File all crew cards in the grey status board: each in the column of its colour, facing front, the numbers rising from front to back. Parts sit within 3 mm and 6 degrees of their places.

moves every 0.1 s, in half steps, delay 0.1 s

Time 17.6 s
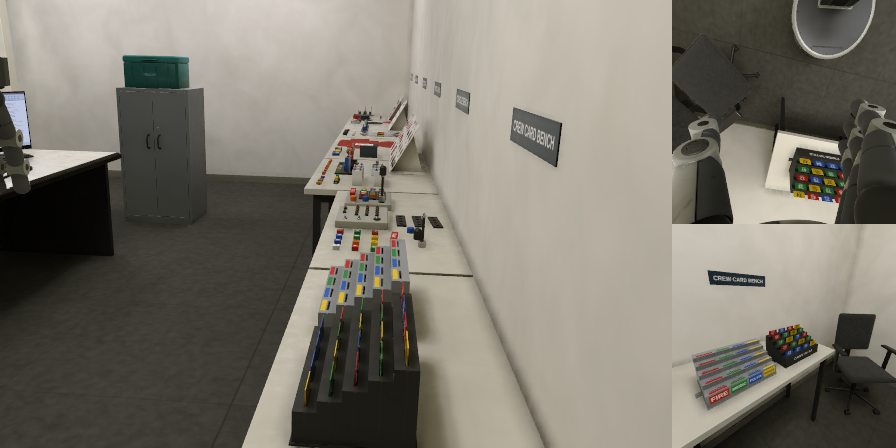C515 R395541420500600500491500600152t500408676i530590678m500590678r470590678e317437469

hold
B500500504
B500500516
B500500531
B500500545
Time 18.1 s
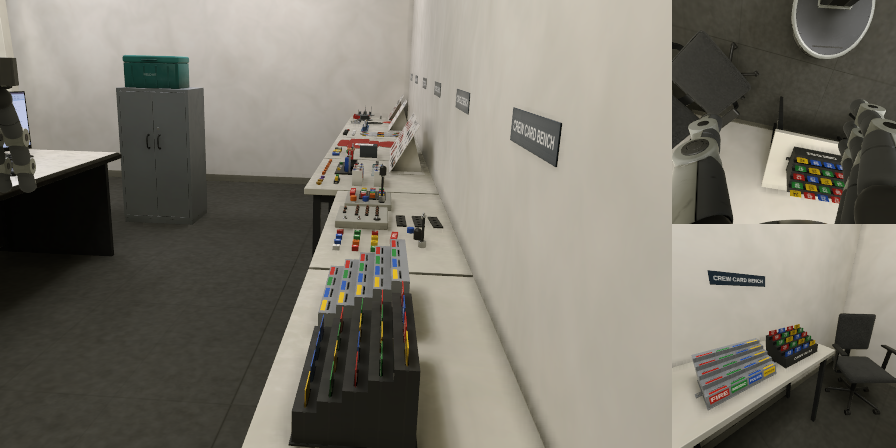C515 R399541425500600500486500599152t500408676i530590678m500590678r470590678e318437470

R501500504 B500500556
B500500564
B500500569
B500500570
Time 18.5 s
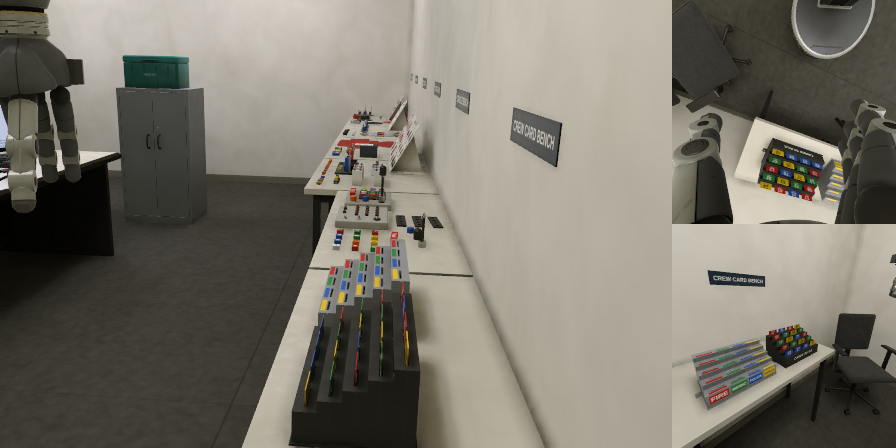C515 R410541447500600500467500595152t500408676i530590678m500590678r470590678e323437476

B500500568
B500500563
B500500553
B500500541
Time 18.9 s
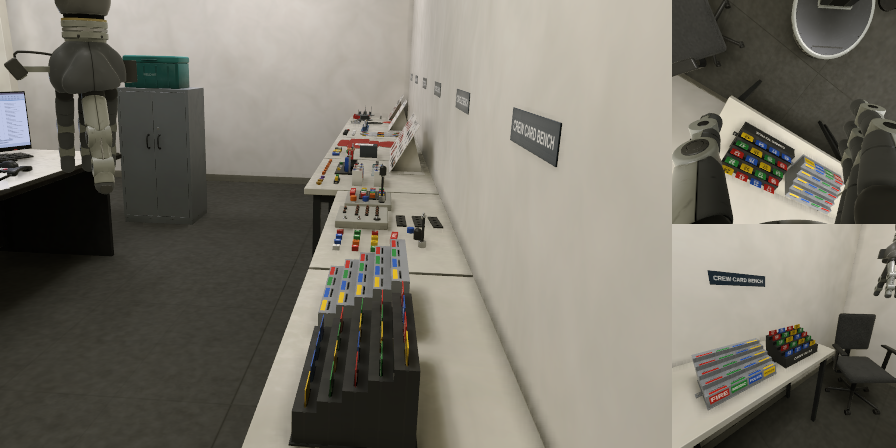C515 R417541471500600500450500587152t500408676i530590678m500590678r470590678e326437482

B500500528
R500500497 B500500513
B504500502
R500500497 B514500499
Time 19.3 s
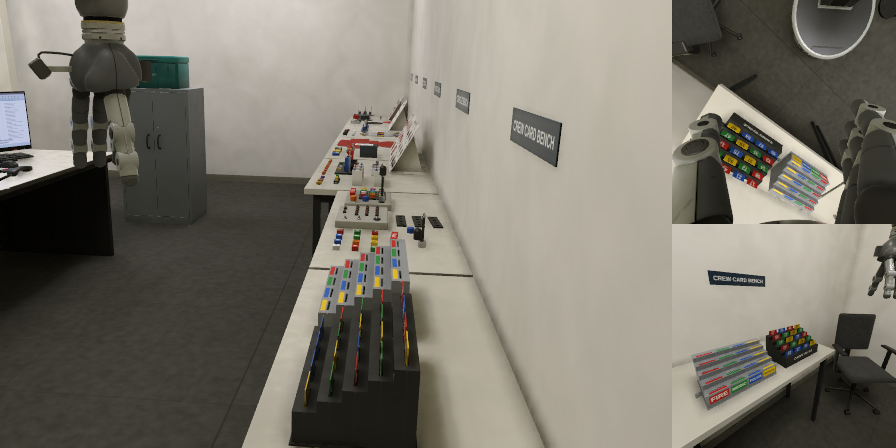C515 R419541477500600500445500584152t500408676i530590678m500590678r470590678e327437485

B525500499
B535500499
B544500500
B552500500
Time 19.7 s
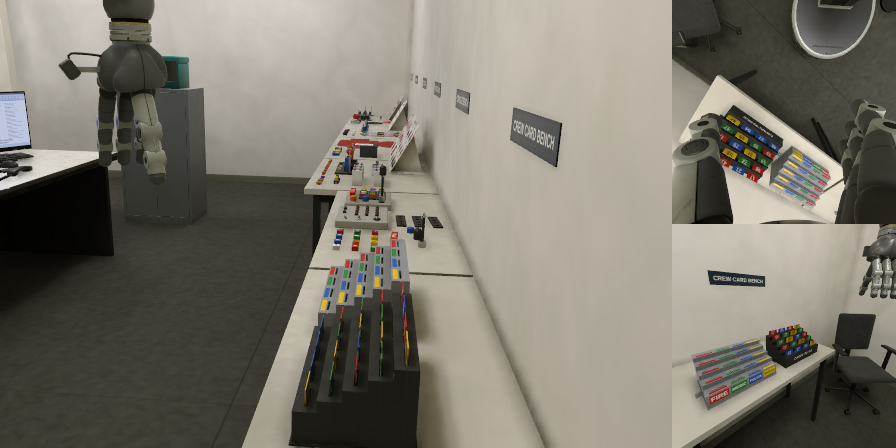C515 R431541485500600500446500584152t500408676i530590678m500590678r470590678e339437492

B558500500
B562500500
B565500500
B565500500
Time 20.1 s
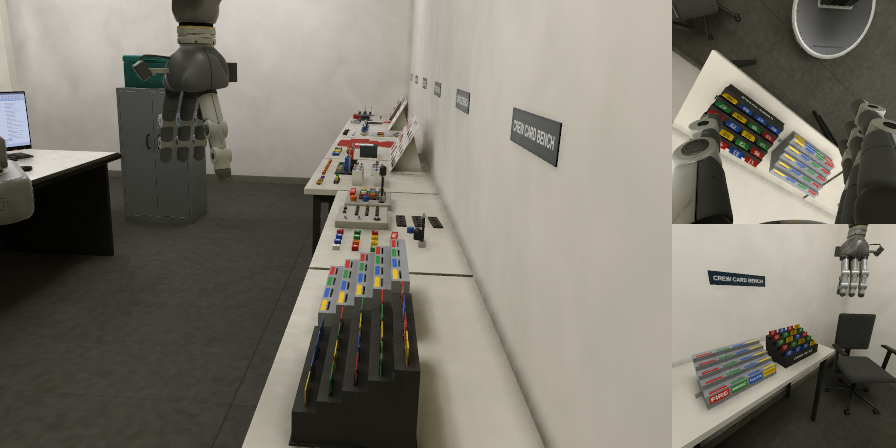C515 R454541500500600500446500584152t500408676i530590678m500590678r470590678e362437507

B563500500
B560500500
B554500500
B546500500
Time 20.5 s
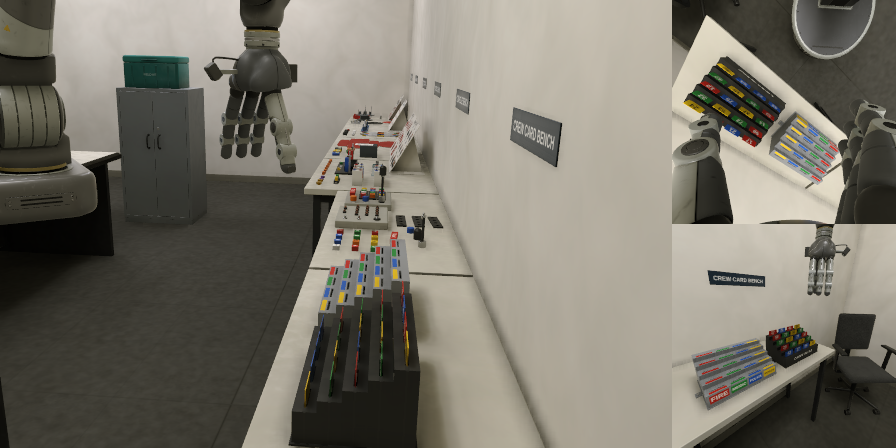C515 R477542515500600500446500584152t500408676i530590678m500590678r470590678e384437522

B537500500
B528500500
B517500500
B507500498
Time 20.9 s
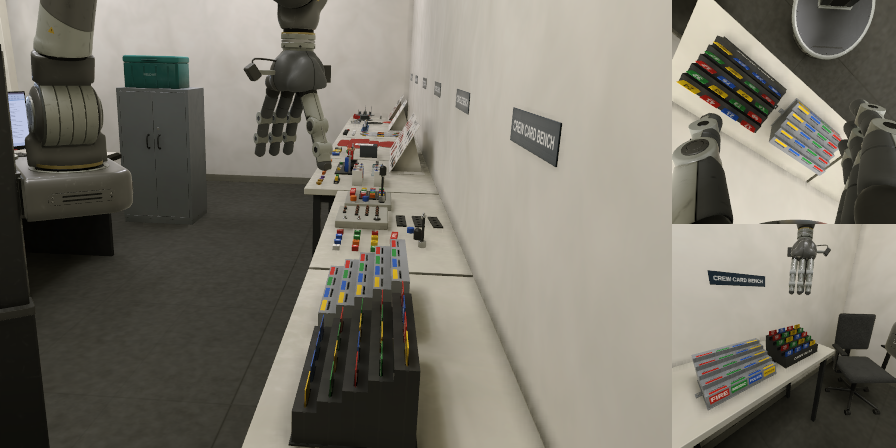C515 R488542522500600500446500584152t500408676i530590678m500590678r470590678e395437529

B501500489
R497498497 B499500472
R500500497 B499500456
B500500444
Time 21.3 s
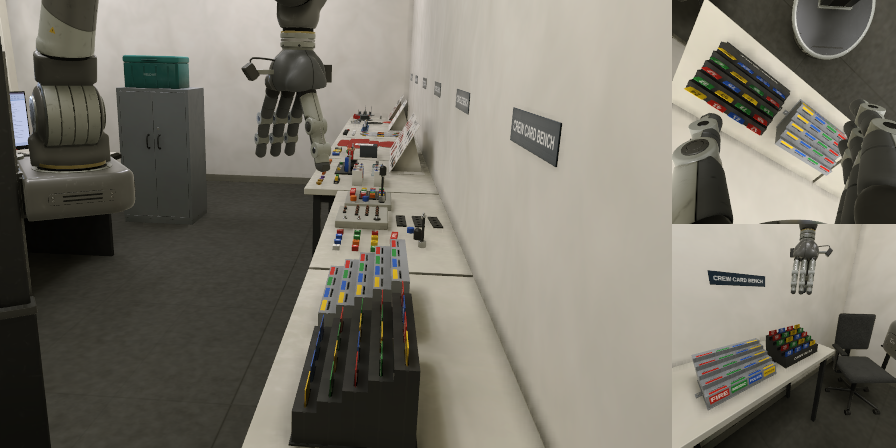C515 R485541512500600500452500588152t500408676i530590678m500590678r470590678e394437526

B500500439
B500500439
B500500444
B500500455
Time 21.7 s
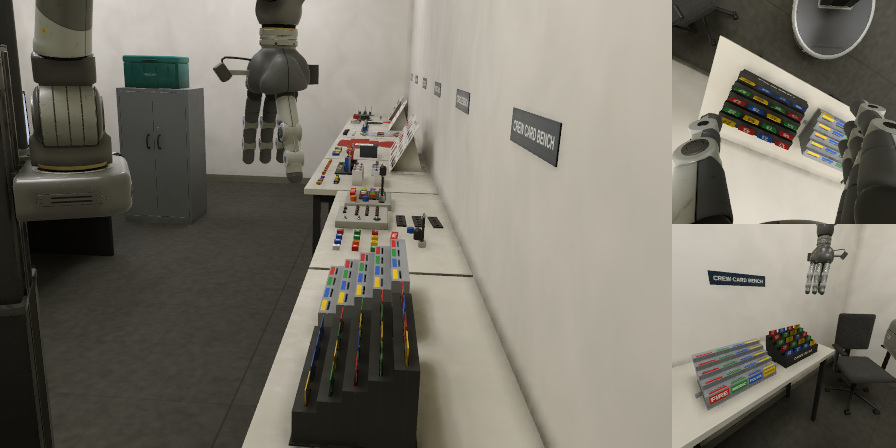C515 R478541489500600500469500595152t500408676i530590678m500590678r470590678e391437520

B500500472
B500500489
R501500504
hold
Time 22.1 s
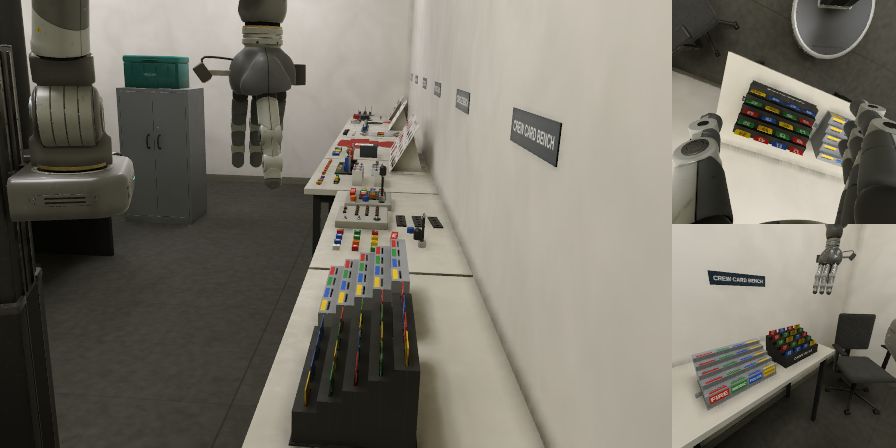C515 R475541483500600500474500597152t500408676i530590678m500590678r470590678e390437518

R500500500
hold
hold
R501500501t500501500i500499500m500499500r500499500
R507498504501506499500t500509500i500491500m500491500r500491500
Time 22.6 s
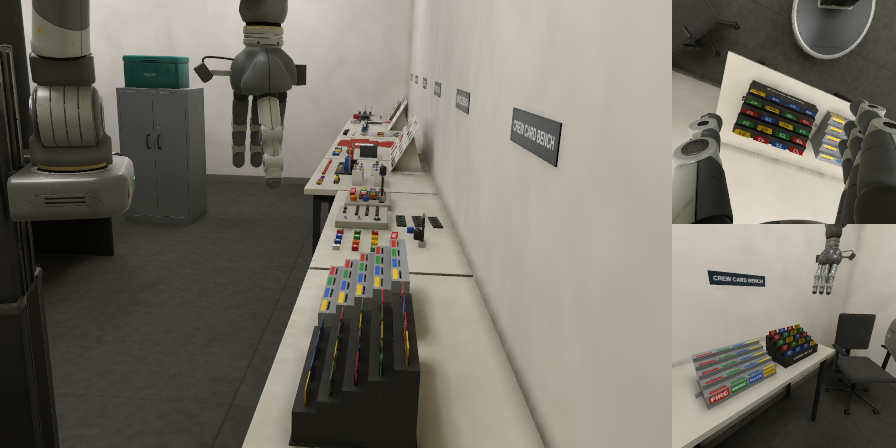C515 R476541484500600500474500597152t500408676i530590678m500590678r470590678e390437519

R515498507503514497500t500512500i500488500m500488500r500488500
R527498513504524496500t500511499i500489499m500489499r500489499
R535496519507532493500t500508499i500490499m500490499r500490499
R538494519510534493500t500507500i500489500m500489500r500489500
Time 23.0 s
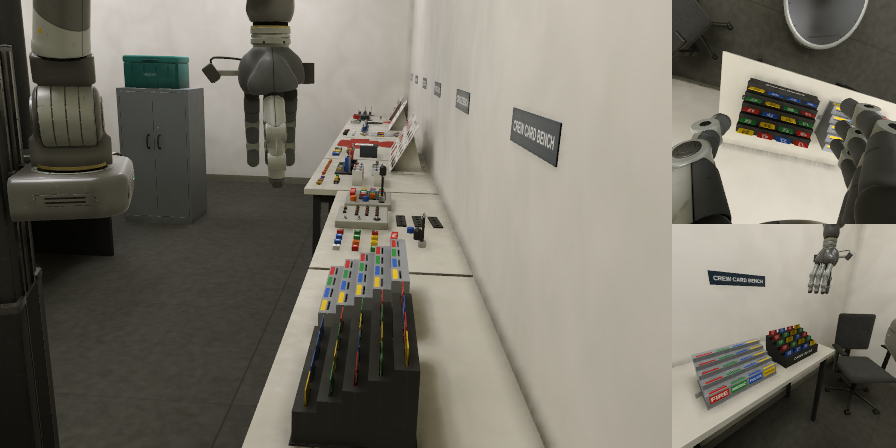C515 R481541486503600503491497600131t500421676i530575678m500575678r470575678e392438517

R538494519507534493500t500506500i500488500m500488500r500488500
R539496521507534493500t500507500i500488500m500488500r500488500
R538496522507534493500t500507499i500488500m500488500r500488500
R538496519509534492500t500508499i500488500m500488500r500488500
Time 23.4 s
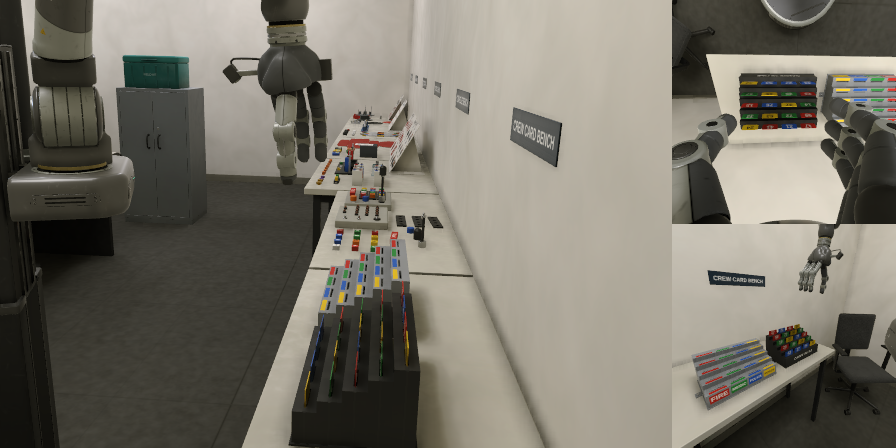C515 R490540491510599508518491598109t500429676i530561678m500561678r470561678e395439516

R538494519509534492500t500509499i500488500m500488500r500488500
R536494521507534493500t500510500i500488500m500488500r500488500
R538496522507532493500t500510500i500488500m500488500r500488500
R538496522509532492500t500511500i500488500m500488500r500488500
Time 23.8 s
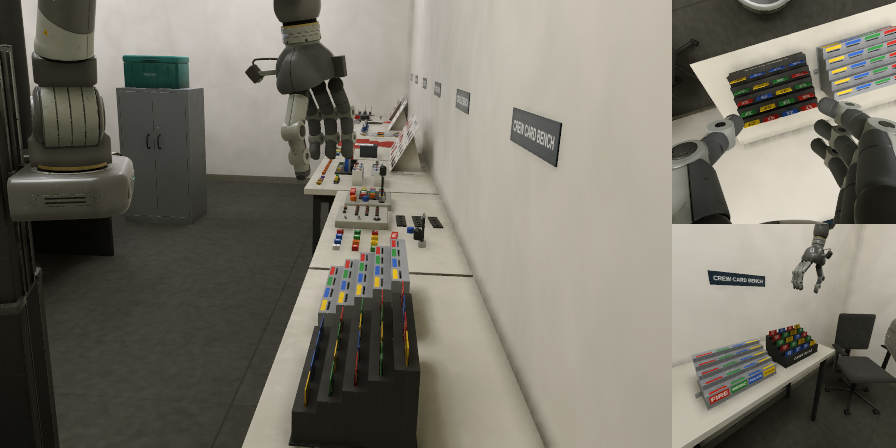C515 R499539496517598510542484589084t500439676i530546678m500546678r470546678e397439516

R538496519509534492500t500511500i500488500m500488500r500488500
R538496519507534493500t500511500i500488500m500488500r500488500
R538496522507534493500t500512500i500488500m500488500r500488500
R538494522507534493500t500512500i500488500m500488500r500488500
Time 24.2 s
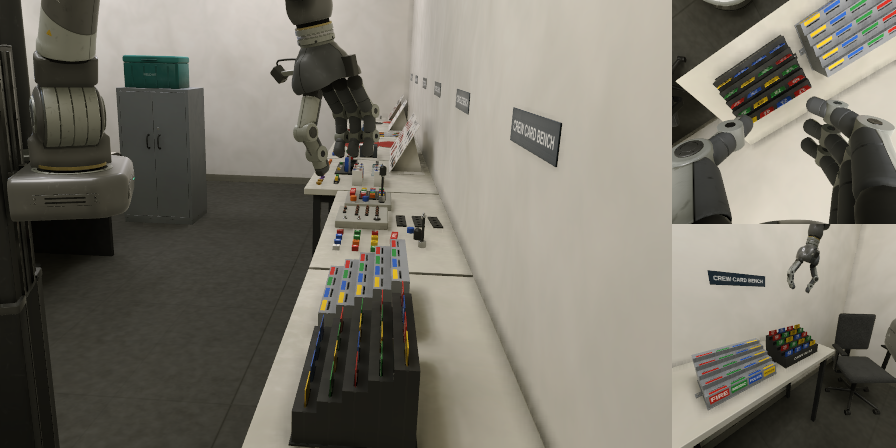C515 R507538500524596510563476574057t500451676i530532678m500532678r470532678e400440517

R536494521507534493500t500512500i500488500m500488500r500488500
R536496521507534490500t500512500i500488500m500488500r500488500
R538496522507534490500t500512500i500495500m500495500r500495500
R538494522507534493500t500512500i500495500m500495500r500495500
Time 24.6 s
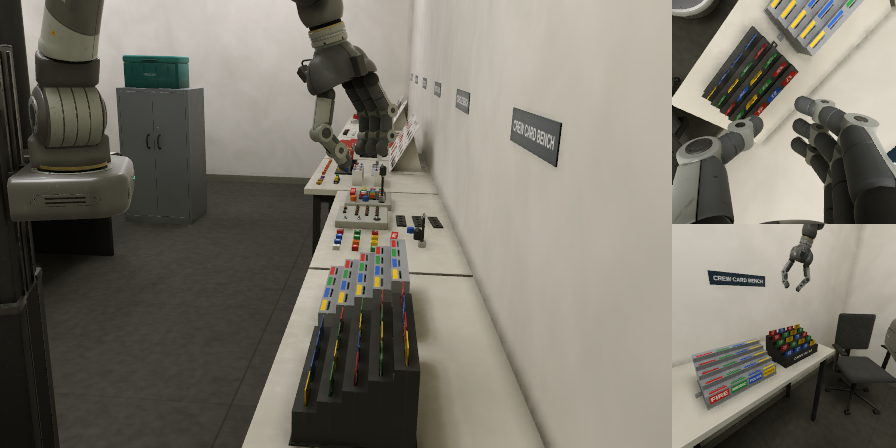C515 R516537505532594508579468553031t500464676i530519678m500519678r470519678e402440519

R538494522507534493500t500512500
R538496522507534493500t500512500
R538494522507534493500t500502499i500498499m500498499r500498499
R538494522506532492500t500507497i500495498m500495498r500495498
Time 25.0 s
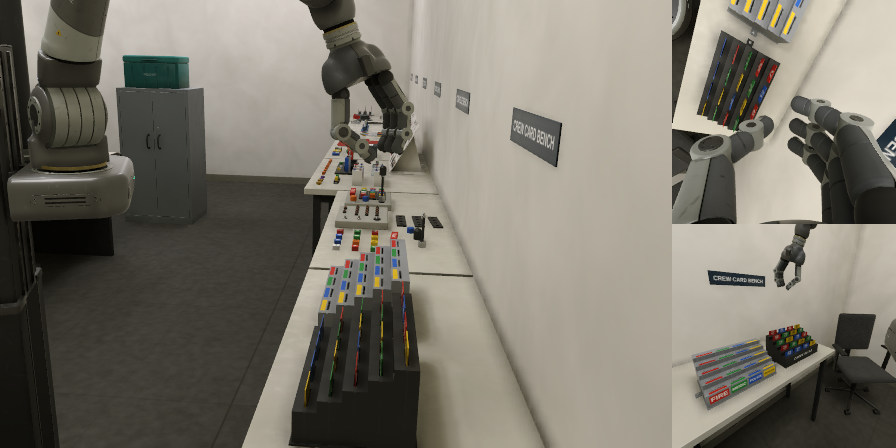C515 R525536510538592504588462528016t500477676i530516678m500516678r470516678e406440521

R538496522507534490500t500502500i500499500m500499500r500499500
R538496522509534492500t500507499i500498500m500498500r500498500
R536496521507532493500t500511497i500496499m500496499r500496499
R531496518506528494500t500500501i500502500m500502500r500502500
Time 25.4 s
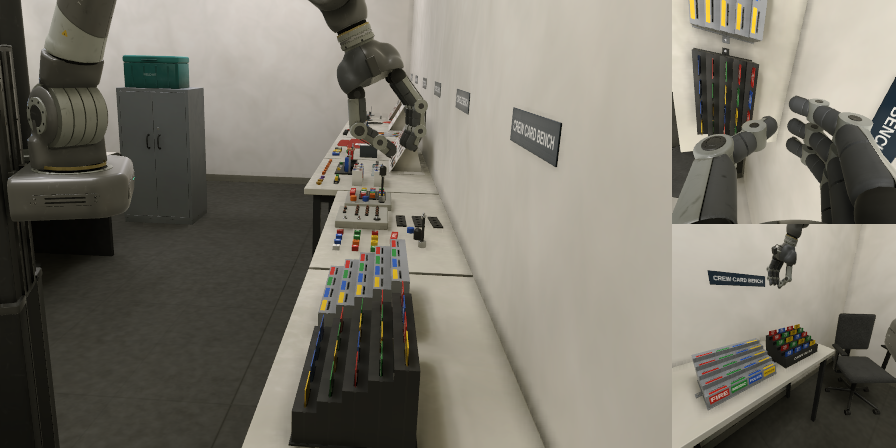C515 R533535514544590499590456503007t500482674i530513677m500513677r470513677e410441524

R522498515504520496500t500499500i500501500m500501500r500501500
R511498506502510496500t500497502i500504501m500504501r500504501e506502500
Re499500496
R499498499500500500500
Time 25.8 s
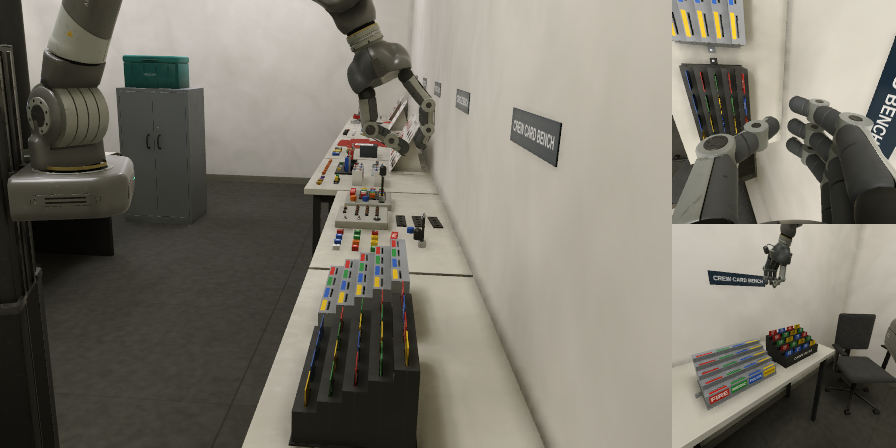C515 R536535516545589497589454493010t500482675i530516678m500516678r470516678e411442525

hold
R501500501
hold
R500506500
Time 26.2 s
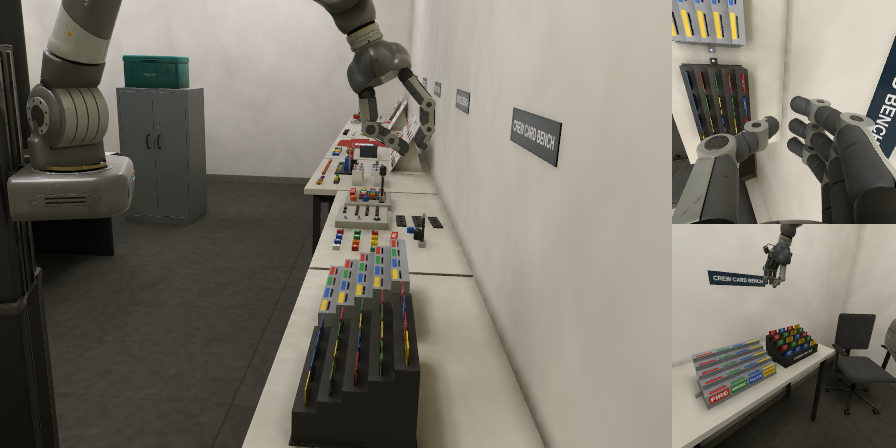C515 R536534516545589497589455493011t500482675i530516678m500516678r470516678e411442525

R500514500e500514500
R500524500e497528500
R500534500e497538500
R500540500e500540500
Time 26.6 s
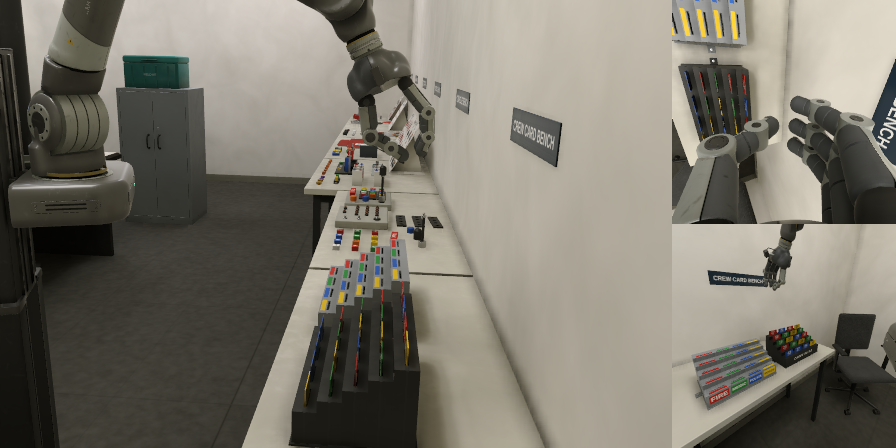C515 R536540516545589497589455493011t500482675i530516678m500516678r470516678e411447525

R500550500e501542499
R500552500e503542500
R500544500e500540500
R499538501e500538500
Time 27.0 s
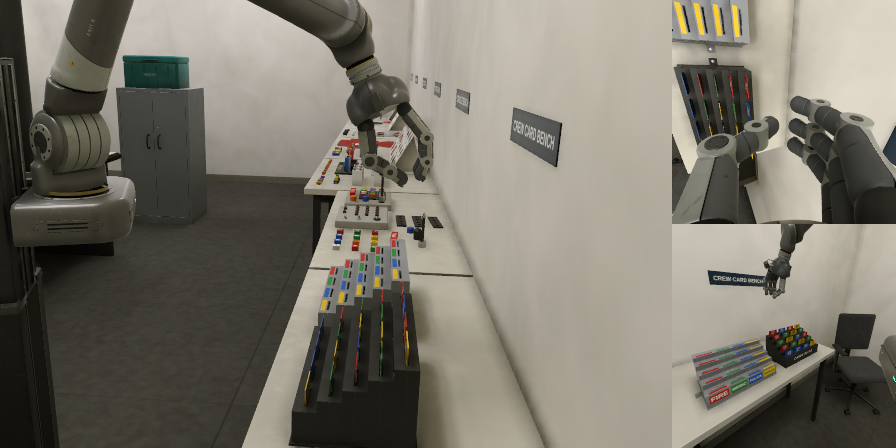C515 R536551516545589497589455493011t500482675i530516678m500516678r470516678e412456525

R497536500e499538501
R500540500e500540500
R500538500e500540500
R500540500e500540500
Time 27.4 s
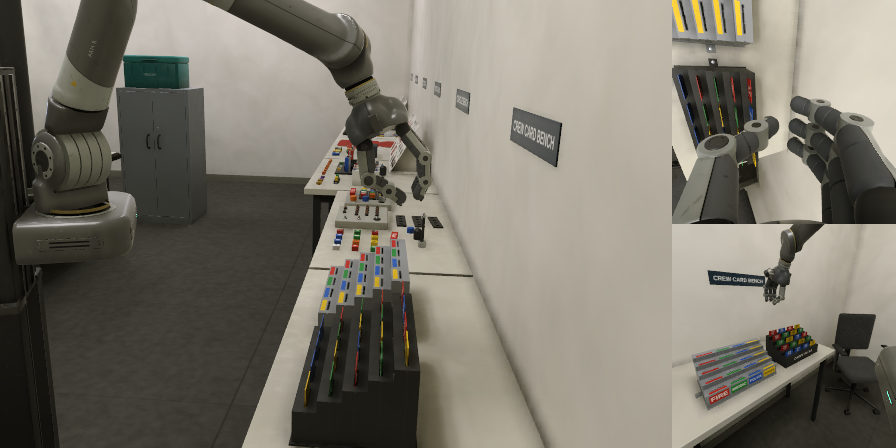C515 R536559516545589497589455493011t500482675i530516678m500516678r470516678e412465525

R500540500e500540500
R500540500e500540500
R500540500e500540500
R500538500e500540500
